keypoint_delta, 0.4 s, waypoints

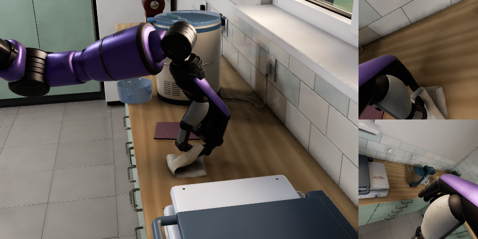R -273 229 410, 0 100 0, 81 0 -59, 168, tips 26 -19 216, 37 182 218, 7 183 219, -22 184 213, -49 181 180. L 23 644 1211, -34 92 -20, -78 -39 -48, 0, tips 29 -67 196, 32 -91 199, 11 -79 109, -18 -75 98, -39 -74 89. Camera 1556, -1 40 92, 100 3 0

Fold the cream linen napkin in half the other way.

R501501500500499499500500499 L520516501505498489503498492t502480491i504520488m500500501r499500500l501500500
